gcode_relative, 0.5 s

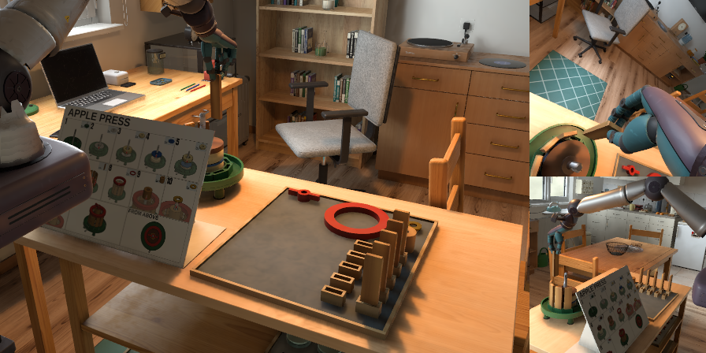R 799 70 305, -3 -1 -100, 99 -13 -3, 8, tips 15 33 125, 24 55 125, 6 56 126, -10 40 64, -21 39 58. Base. Camera -425 -663 651, 82 39 -41, 43 -90 1

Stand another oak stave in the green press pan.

G91 G1 X0.5 Y-0.6 Z-53.3 A0.7 B0.1 C0.5 S3.7
